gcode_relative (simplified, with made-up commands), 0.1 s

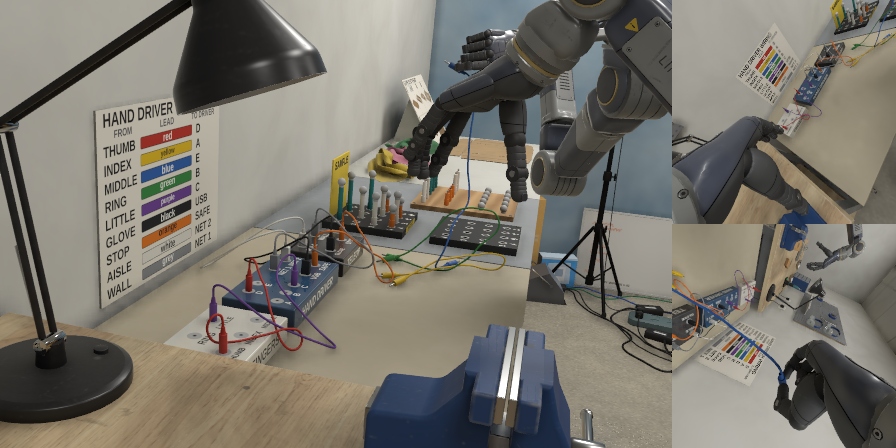R 295 -541 414, 90 -34 -28, 35 94 0, 1, tips 17 36 106, 19 57 108, 7 45 63, -10 43 56, -22 42 51. L 480 167 338, 5 2 -100, -59 81 -2, 96, tips 15 12 123, 21 -106 124, 4 -106 125, -13 -107 122, -28 -104 102. Base. Camera 745 901 500, -15 -95 -28, -99 14 6

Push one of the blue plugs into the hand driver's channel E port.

T1 G91 G1 X5.2 Y6.9 Z23.1 A0.0 B-0.1 C0.6 S0.0
